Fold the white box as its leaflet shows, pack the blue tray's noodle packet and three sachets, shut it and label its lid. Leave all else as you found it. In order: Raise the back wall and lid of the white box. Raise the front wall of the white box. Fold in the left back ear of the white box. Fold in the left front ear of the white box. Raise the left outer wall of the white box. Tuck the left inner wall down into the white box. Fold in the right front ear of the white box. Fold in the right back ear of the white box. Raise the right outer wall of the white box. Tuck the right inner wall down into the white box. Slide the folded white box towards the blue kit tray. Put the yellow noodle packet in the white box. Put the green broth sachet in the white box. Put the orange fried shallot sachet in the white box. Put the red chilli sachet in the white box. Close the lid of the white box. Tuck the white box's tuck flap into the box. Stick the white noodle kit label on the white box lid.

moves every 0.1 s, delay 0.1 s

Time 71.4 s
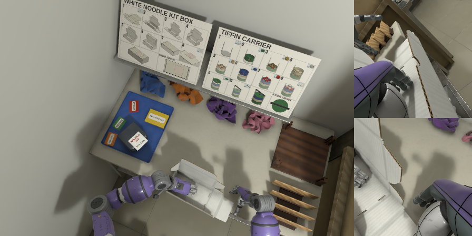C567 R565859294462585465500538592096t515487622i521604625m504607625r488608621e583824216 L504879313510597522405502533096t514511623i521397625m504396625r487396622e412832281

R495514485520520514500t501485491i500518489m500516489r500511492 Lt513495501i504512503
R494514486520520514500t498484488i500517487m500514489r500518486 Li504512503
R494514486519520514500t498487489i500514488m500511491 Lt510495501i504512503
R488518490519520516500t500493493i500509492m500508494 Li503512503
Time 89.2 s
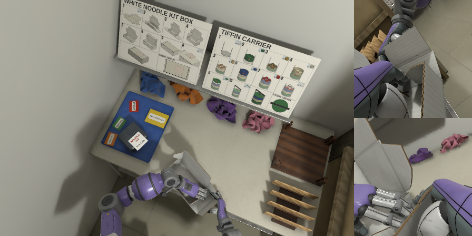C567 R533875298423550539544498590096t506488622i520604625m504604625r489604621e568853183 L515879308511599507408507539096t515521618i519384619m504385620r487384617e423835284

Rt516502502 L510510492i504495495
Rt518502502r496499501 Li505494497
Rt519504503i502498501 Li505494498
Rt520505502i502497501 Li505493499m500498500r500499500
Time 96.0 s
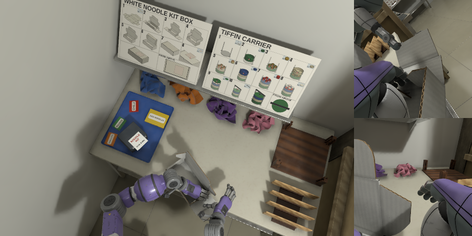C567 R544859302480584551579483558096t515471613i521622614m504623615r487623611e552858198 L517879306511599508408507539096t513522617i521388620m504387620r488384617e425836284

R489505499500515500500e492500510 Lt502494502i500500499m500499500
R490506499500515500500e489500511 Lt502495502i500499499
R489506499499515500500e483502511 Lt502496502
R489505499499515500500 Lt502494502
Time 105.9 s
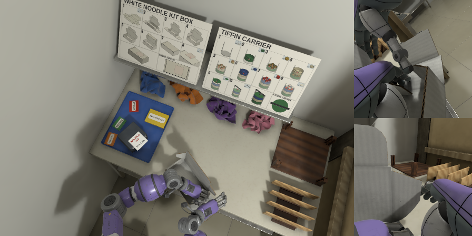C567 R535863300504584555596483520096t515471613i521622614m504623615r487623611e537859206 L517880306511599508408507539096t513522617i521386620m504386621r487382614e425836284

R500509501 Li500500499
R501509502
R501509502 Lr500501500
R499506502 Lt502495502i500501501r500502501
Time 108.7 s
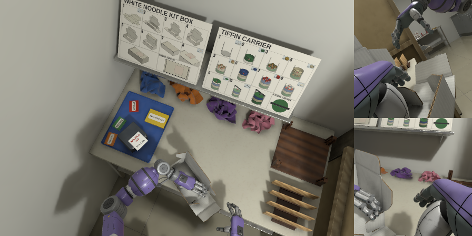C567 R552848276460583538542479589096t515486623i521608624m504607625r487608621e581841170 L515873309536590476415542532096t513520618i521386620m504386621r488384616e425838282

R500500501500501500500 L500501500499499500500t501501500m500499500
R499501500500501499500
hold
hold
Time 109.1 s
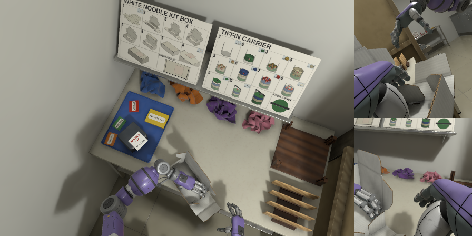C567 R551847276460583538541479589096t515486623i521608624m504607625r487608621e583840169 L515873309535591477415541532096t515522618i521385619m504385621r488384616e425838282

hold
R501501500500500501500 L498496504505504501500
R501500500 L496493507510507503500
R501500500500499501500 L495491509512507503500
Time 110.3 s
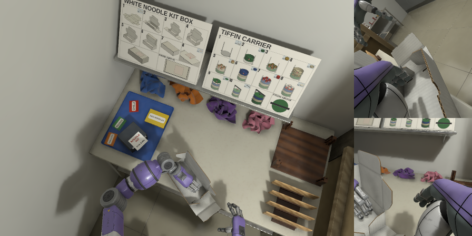C567 R552847276459583538541479589096t515486623i521608624m504607625r487608621e583839168 L507872322517597515428502570096t515521618i521385619m504385621r488384616e426829289

L498506502
hold
hold
hold
hold
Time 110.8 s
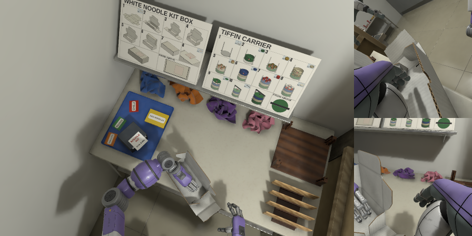C567 R552847276459583538541480589096t515486623i521608624m504607625r487608621e583839168 L506875323517597515431501572096t515521618i521385619m504385621r488384616e428829289

hold
R499499499 L500499499
hold
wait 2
L499503502500501500500t500493504i500504503m500507504r500505503
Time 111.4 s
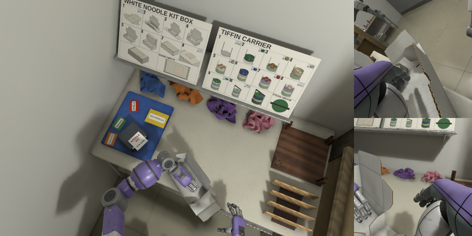C567 R552847276459583538541479589096t515486623i521608624m504607625r487608621e583839168 L506875323517597515431501572096t515521618i521385619m504385621r488384616e427829289

L498506504500502500500t500488506i500510506m500512505r500511505
L498507504500502500500t500493504i500511506m500506503r500511505
L498506504500502500500t500494502i500507503m500505501r500504502
L499507503t500495501i500503501r500503501
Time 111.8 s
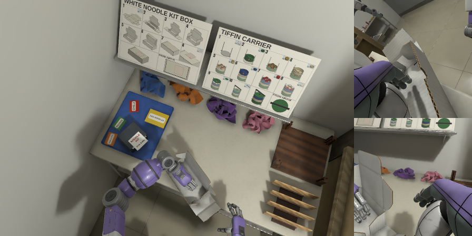C567 R552847276459583538541480589096t515486623i521608624m504607625r487608621e583839168 L505877324517597515432501573096t515513623i521393624m504394625r488393621e428829289

L500508501t500482504i500508502m500506501
L500508500t500500501i500499499m500501500
L500509499500499501500t500492502i500505501m500504501
L500510496500495501500t501479503i500510502m500506500
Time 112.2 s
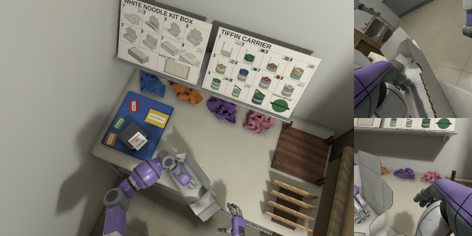C567 R552847276459583538540479589096t515486623i521608624m504607625r487608621e583839168 L505879325518597515433501574093t514507625i521400626m504397625r488396621e429830289

L500509493500491500500t501481504i500509502m500506501
L500510491500489501500t503488502i500504501m500502500
L500511490500488502500t504498501i500499500m500498500e485504494
L501511489500488502500t505504500i500495499m500496500
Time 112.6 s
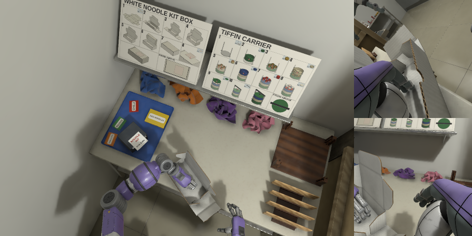C567 R551847275459583538540479589096t515486623i521608624m504607625r487608621e583839168 L505878322517597516426502567078t510497626i520407628m504403626r488396621e425831287

L501512488500488501500t505506499i501492498
L501511489500488502500t504506499i502492498m500497500
L501510488500488502500t505505499
L501510488501488502500t505504500i502494499
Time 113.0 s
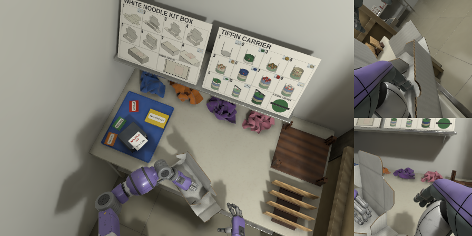C567 R552847276459583538541480589096t515486623i521608624m504607625r487608621e583839168 L506879318514597518415503553086t510503625i519404627m504399626r488396621e419832285

L501510488500489502500t505503500
L501510487500489502500t504502500i503495499
L501509488500489502500
L500512492500493502500t505501500
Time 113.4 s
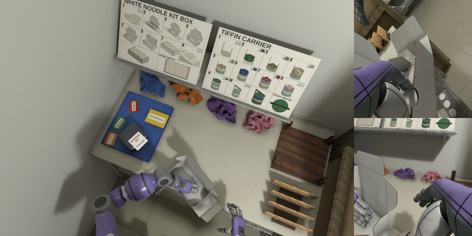C567 R552847276459583538541480589096t515486623i521608624m504607625r487608621e583839168 L506879314511597521407503538094t510507624i519399626m504398626r488396621e415833282

L499514496i502499500m500499500
L498514497499499503500
hold
hold
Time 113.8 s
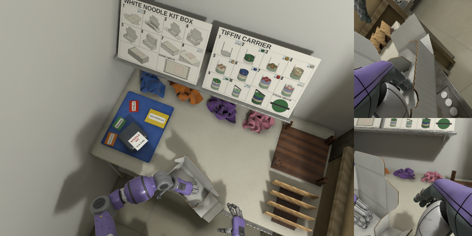C567 R552847275459583538541479589096t515486623i521608624m504607625r487608621e583839168 L507879313510597521405503532096t509509623i519399626m504397626r488396621e414834281

R486510512493510500500t500503501i500496501m500497500r500496501 L498507497
R471518523486521499500t500509502i500490502m500491500r500491501 L498500499500501503500t507500501
R464519528484526499500t500512501i500488501m500488500r500488500 L498498507500511502500i502499500
R465520526485524499500t500509501i500491500m500488500r500489500 L497498515500521501500
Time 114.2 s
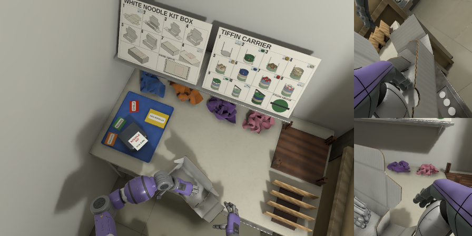C567 R546852280464587535553488584096t515489623i521603625m504604625r487604622e576847180 L506879312509597521405501532096t512508624i520398625m504397626r488396621e414834282

R471531522489517498500t500509500i500490500m500488500r500489500 L498498518501525500500
R480539516494509498500t500511500i500488500m500488500r500488500e475509516 L499498517501524500500
R489528508t500512500i500488500m500489500r500488500 L500503510500516500500t500501500i500499500
R501498499500500500500t500510500i500495500m500495500r500495500 L500500499500499500500
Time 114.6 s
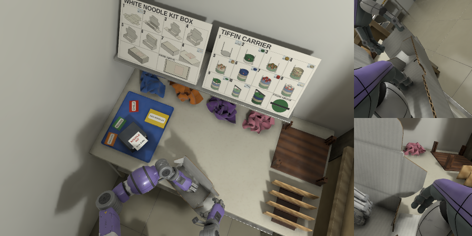C567 R534865289474592528573500568071t515503624i521589625m504588625r488589622e560855198 L505878319515597517422501563096t515509624i521397625m504397626r488396622e422831287

Rt500504500i500497500m500497500r500496500
Rt499500500
Rt500502500i500496500m500498500
Rt500503500m500498500
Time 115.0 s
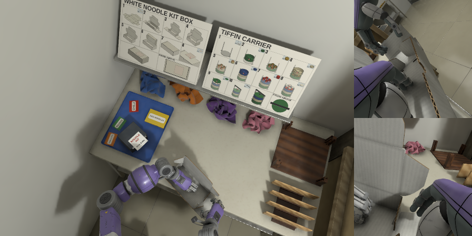C567 R534864289474592528573500568056t515511624i521582625m504582625r488582622e560855198 L505878319515597517422501562096t515510624i521397625m504397626r488396622e422831287

Rt500505500i500497500m500498500
R498504501t500501500i500501500m500500501 L500506501500502500500
R497510503t500499500i500502500m500501500 L501515503500505501500
R497515504m500501500 L501514503500505501500
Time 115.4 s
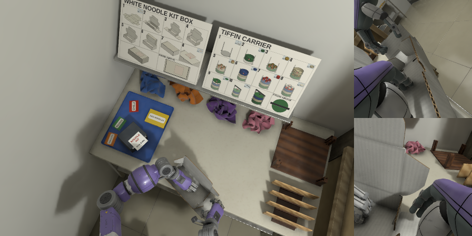C567 R534865289474592528573500568050t515514624i521579625m504580625r488582622e559855198 L505879319515597517422501563096t515510624i521397625m504397626r488396622e422831287

R497519504 L500514502
R495516507501500501500 Lt497499500
R492509511503500503500 Lt496499500i501499500m501499500
R491504513505500505500
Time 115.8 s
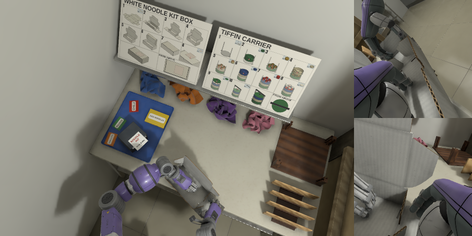C567 R532871290474592528573500568053t515513624i521581625m504581625r488582622e557856197 L506879320516597517425501566096t518511624i520397625m504397625r488396622e424831287

R491503514505500505500 Lt495499500
R490503514505500505500 Li502500500
R489503514506500505500 Lt494499500m501499500
R489502514506500505500
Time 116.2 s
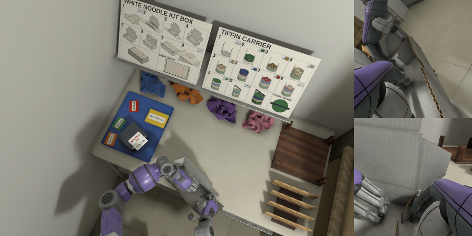C567 R527873296467588535573500568053t514513624i521581625m504581625r488581622e554858197 L506879320516597517425501566096t517511624i520396625m504396625r488396622e424831287

R489502514506500505500e494502503 Lt495498500
R490502513506501505500e495501503
R490502513505500505500e493502502 Lt497497501i502502501
R493502510504500504500t502499500
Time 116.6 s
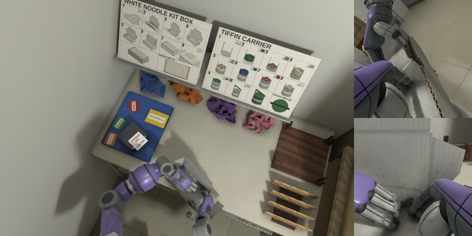C567 R522873302461581543573500568052t514513624i521581625m504581625r488581622e551859198 L506879320516597516425502566096t514512623i521395624m504396625r488396622e424831287

Lt498496501m500501501
R507500494497500498500 Li501503501
R518498482493500494500 Lt499496501
R523494476492500491500t500498500 Lt499495501
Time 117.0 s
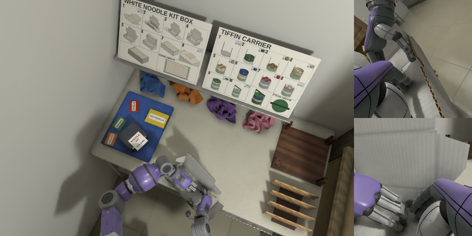C567 R521873303459580544573500568052t516513624i521581625m504581625r488581622e550859198 L506879320517597516425502566096t513512623i521395625m504396625r488396622e424831287

R522490475492500489500e519494495
R514481480495500487500t499499500e514493502 L500514500t500494502i501503501
R505472485498501485500e507494509 Lt500493502m500501501
R494474483501502481500t499501500 Li501504501
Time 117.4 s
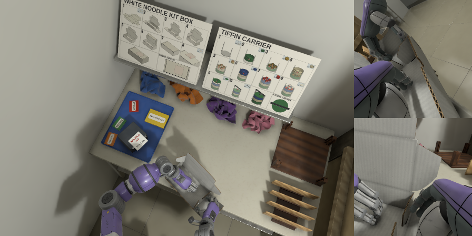C567 R530868292473589537573494568054t516512624i521581625m504581625r488581622e557857196 L506879320517597516425502566096t514512623i521395625m504396625r488396622e424831287

R483483477503502478500 Lt501492502
R477491472504503477500
R475494471505504477500e476511494
R482496480504503484500e478510493 Lt501491503i501505502
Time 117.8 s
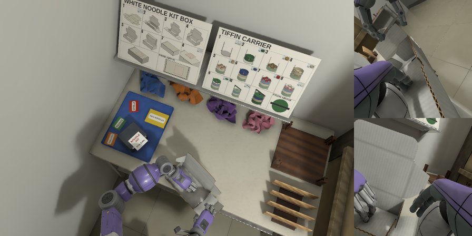C567 R525860282503591541570469564053t515513624i521581625m504581625r488581622e554858197 L506879320517597516425502566096t514512623i521395624m504396625r488396622e424831287

R492499492502501493500e488505496
Lt502490503i501506502
hold
Lt502490503m499502501
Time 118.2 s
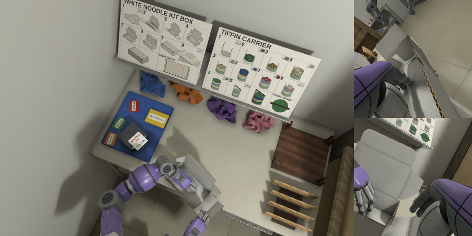C567 R521858276517588545566456561053t515513624i521581625m504581625r488581622e548860195 L506879320517597516425502566096t514511623i521396625m504396625r488396622e424831287

Li501506502
Lt503490503
R501501503
Lt503489503
hold
Li501506502
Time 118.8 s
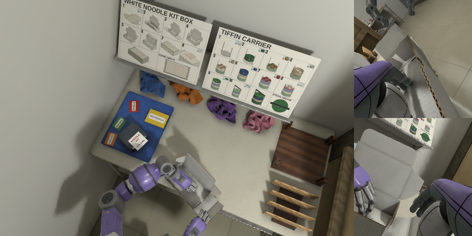C567 R521859276517588545566456561053t515513624i521581625m504581625r488581622e548860195 L506879320517597516425502566096t514511623i521396625m504396625r488396622e424831287

hold
R497504496499501497500t500496500i500504500m500504500r500504500 Lt503488503
R486513481499504489500t500491500i500510500m500509500r500510500e480508486 Lt504488503i502507502
R477523469499506483500t500485500i500515500m500514500r500515500e463514469
R479532470501506483500t500483500i500517500m500517500r500517500e462513459
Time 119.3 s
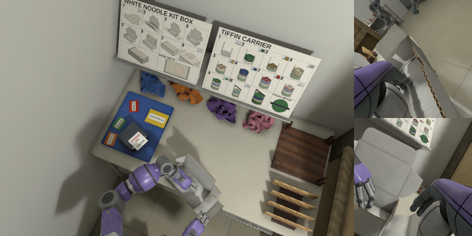C567 R519861273525586544564451560060t515509624i521585625m504585625r488585622e544862193 L506879320517597516425502566096t515511623i521396625m504396625r488396622e424831287

R485541479502504485500t500482498m500518499r500517499e475507464 Lt503487503
R494549490504502489500i500511498r500512499e493501479 Lt504487503
R500552497505500493500e501500490
R503545502505500495500e501500498 Li501508503
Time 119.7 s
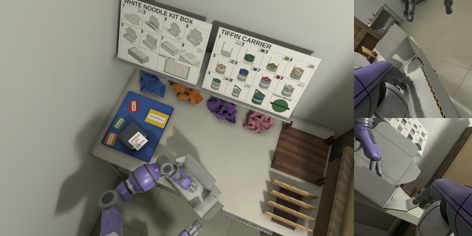C567 R513877263546577544555436553096t515489623i521603625m504605625r487606621e534865179 L506879320517597517425502566096t515511623i521395625m504396625r488396622e424831287

R503536504504500496500 Lm499503501
R503532506503500497500 Li501509503
R505530507502500497500 Lt504486504
R510524511502500497500
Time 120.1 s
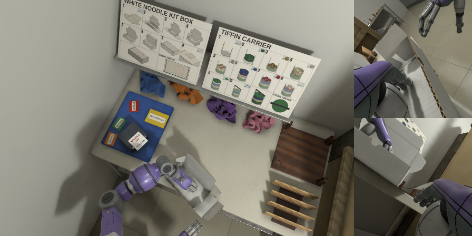C567 R514894264552570550550428548096t515487623i521607624m504607624r487608621e533865179 L506879320517597517425502566096t515511623i521397625m504396625r488396622e424831287

R515516516
R519507519501500500500
R519498518 Lt504486503i500508502
R513485511e514498504
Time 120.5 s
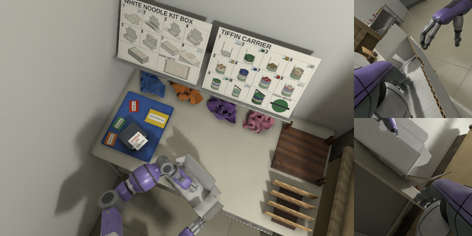C567 R520901270554567552548425546096t515487623i521607624m504607624r487608621e533865183 L506879320517597516425502566096t515510624i521396625m503396626r488396622e424831287

R504475503498499501500e514498499 Lm500503500
R500470501496498504500
R499471501493496507500 Lm501503500
R500472501488491510500 Lt504485504i500509503
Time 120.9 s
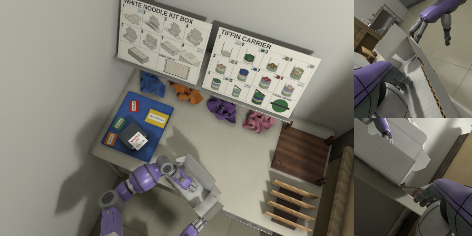C567 R523892272551569551549428549096t515487623i521607624m504607624r487608621e539864183 L506879320517597517425502566096t515510624i521396625m503397625r488396622e424831287

R501474502485486512500 Lm501501500
R503477504485483512500e529492499 Li500510503
R504481506485482511500e531490506 Lt505486503
R506483509484481509500e531488511 Lm502501500
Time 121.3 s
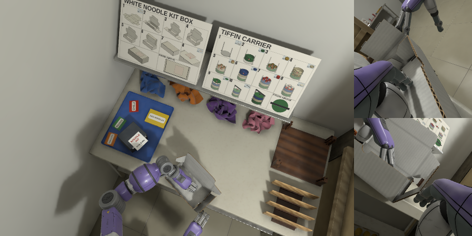C567 R522881272530586542548448571096t515487623i521607624m504607624r487608621e548862181 L506879320517597517425502566096t515510624i521396625m503397625r488396622e424831287

R507485511484480508500e531486516
R508486514485480507500e532482521 Lm502500501
R507488514487482506500
R504494509493490503500i501502499
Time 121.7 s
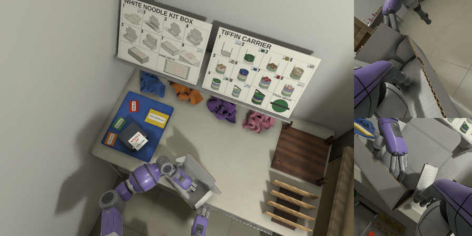C567 R524874276509596526528472592096t515487623i520606624m504607624r487608621e562856187 L506879320517597517425501566096t515510624i521396625m504397625r488396622e424831287

R501499504 Lm501499501
R500501502499499501500i502504499 Lm501499500
hold
R500501502500500500500i503505499 Lm500498500
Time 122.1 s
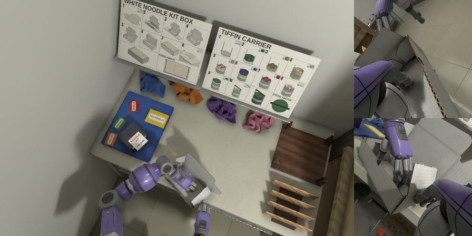C567 R525872278505598521521479596096t515487623i520605624m504607624r487608621e566853191 L506879320517597517425502566096t515510624i521397625m504397625r488396622e424831287

hold
Ri503506498 Lt504486503
R501503502500500504500t500497498i504511495m500503498r500503498 Lt504487503
R506507503501502514500t500491495i504518491m500509495r500509495
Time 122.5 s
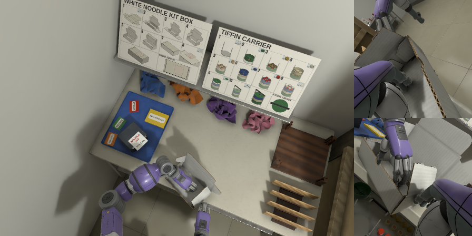C567 R525872278504598520520479596096t515487623i520604625m504607624r487608621e566853191 L506879320517597517425501566096t515510624i521397625m504397625r488396622e424831287

R512512504502503523500t500487492i504524484m500513492r500510493 Lt504488503m501497500
R515514505502503527500t501484490i504529477m500514491r500512491 Lt504489503
R514512506503503527500t498485489i504523476m500512490r500513490
R514509510504504527500t500491492i503513482m500511491
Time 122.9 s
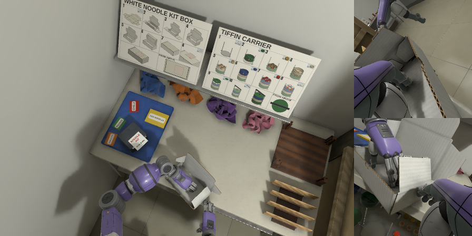C567 R528876279477595522529485595096t515474616i522624613m504620617r487618614e570851182 L506879320517597517425501566096t515510624i521397625m504397625r488396622e424831287

R513505515505504527500r500508493e509493489
R513502520505504527500t501498497i500501497r500504496e508494497
R513499523506505527500e506496503
R511499524506505526500i499499503 Lm500497500
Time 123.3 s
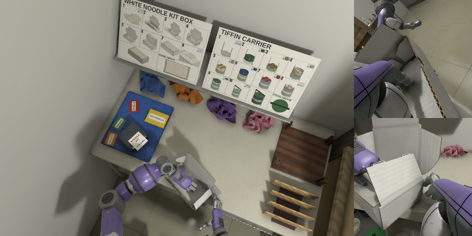C567 R532877285443577530539493592096t515465607i524637595m504630608r487630605e574849177 L506879320517597517425502566096t515510624i521397625m504397625r488396622e424831287

R508499522506506523500i498496508 Li500509502
R498499518505509514500i498494510
R488501513503512506500i498494508 Lt504490502
R484501509501514502500i499496505 Lm500501500
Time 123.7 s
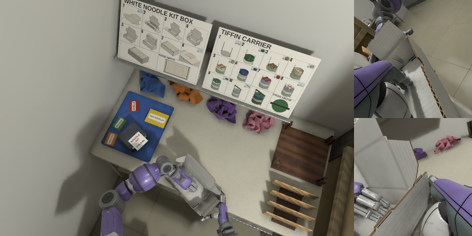C567 R534875294426552542549499587096t515464606i522634602m504630608r487631604e572850180 L506879320517597516425502566096t515510624i521396625m504394625r488396622e424831287

R484501507500515501500i500497503 Lm500502500
R484500507500515500500i500499501
R487500506500513500500 Lt505489503
R493501504 Lm500501500
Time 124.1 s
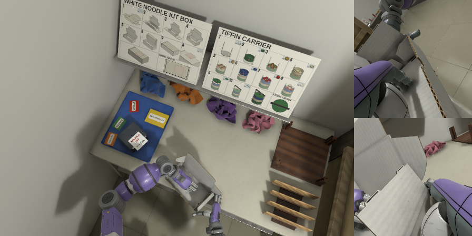C567 R527875298435549558566500575096t515464606i521630607m504630608r487631604e549862178 L506879320517597516425502566096t515510623i521396625m504395625r488396622e424831287

R498501502499503499500
Li501510503
Lt505490502
R500501502500500500500i500496504m500496504r500496504 Lt505491502
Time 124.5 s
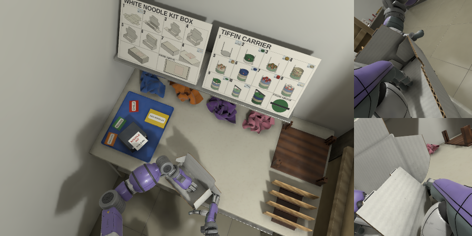C567 R525875299439550562571500571096t515464606i521630607m504630608r487631604e542864178 L506879320517597516425502567096t515510624i521396625m504396625r488396622e424831287

Ri500490508m500490508r500491508
Ri500494505m500488510r500489510
Ri500501498m500488509r500488509
Rm500488508r500488508 Lt505491502
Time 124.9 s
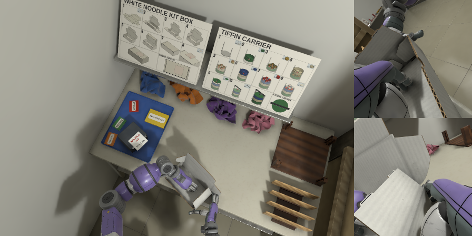C567 R526875299439550562571499570096t515463606i521626611m504622615r487623611e542864178 L506879320517597516425502567096t515511623i521397625m504396625r488396622e424831287

Rt500501501i500497502m500495503r500493504 Li501508502
Rt500508506i500492506m500497499r500499500
Rt501516511i500487508m500495499r500502498 Lt504492502
Rt501520512i500487506m500492500r500501499
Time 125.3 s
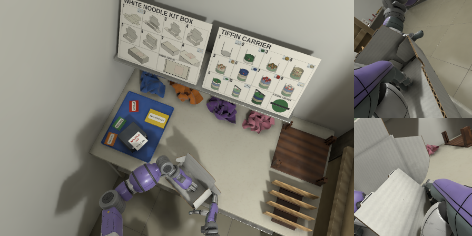C567 R526875299439550562571499570096t515464607i521625611m504618619r487616617e542864178 L506879320517597516425502567096t515511623i521397625m504396625r488396622e424831287

Rm500491502r500495502
Rt500515508i500488506m500488504r500495502 Lt504493502
Rt501516508i500488506m500490503
Rt502515507
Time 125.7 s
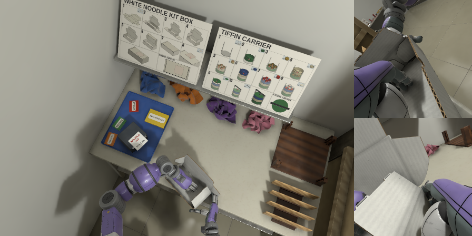C567 R526875299439550561571499571096t514475615i521619614m504617619r487616616e542864178 L506879320517597516425502567096t515511623i521397625m504396625r488396622e424831287

Rt502515506i500488505m500490502 Li501508502
Ri500486507m500488504r500497501 Lt504494501
Rt501516505i500484507m500487504
R497502501t501515505r500497501
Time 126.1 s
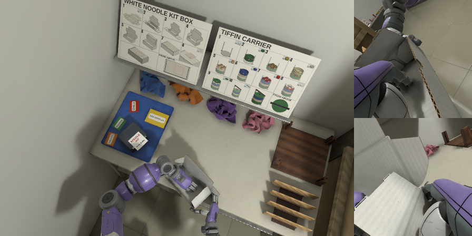C567 R526875299439550562571499571096t514480618i521617615m504615620r487615617e542864178 L506879320517597516425502567096t515511623i521397625m504396625r488396622e424831287

Lt504494501i501507502
Rr500497501 L499514499
Ri500486506 L499509499
L500501499
